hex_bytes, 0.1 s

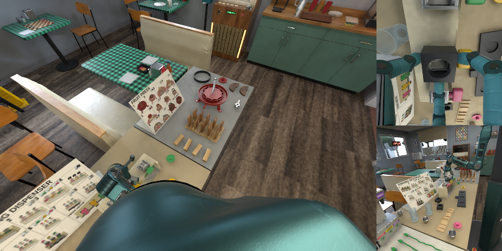R -307 751 182, -1 100 0, 49 0 -87, 57, tips 0 -39 152, 34 20 153, -27 16 151. Base. Head -25 55. Camera 924, 0 82 57, 100 0 0

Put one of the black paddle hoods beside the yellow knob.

8008008008038017F298B8007F180181480E8027E5812802800800800800800
